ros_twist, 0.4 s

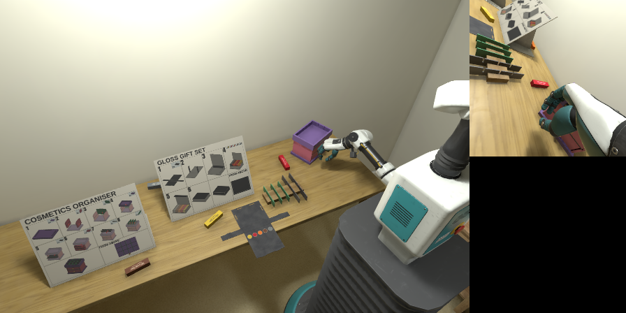R 550 -218 885, 19 9 -98, 75 64 20, 14, tips 15 32 125, 24 61 125, 7 61 125, -10 40 67, -22 39 59. Base. Camera -231 693 1981, 64 -33 -69, -47 -88 -2

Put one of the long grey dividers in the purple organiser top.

twist: {linear: {x: -0.009, y: 0.022, z: -0.003}, angular: {x: -0.07, y: 0.08, z: 0.10}}
gripper: {position: 0.014}
thumb: {thumb_x: 0.000, thumb_y: 0.000, thumb_z: 0.000}
index: {index_x: 0.000, index_y: 0.000, index_z: 0.000}
middle: {middle_x: 0.000, middle_y: 0.000, middle_z: 0.000}
ring: {ring_x: 0.000, ring_y: 0.000, ring_z: 0.000}
little: {little_x: 0.000, little_y: 0.000, little_z: 0.000}
cmd_vel: {linear: {x: 0.000, y: 0.000}, angular: {z: 0.000}}
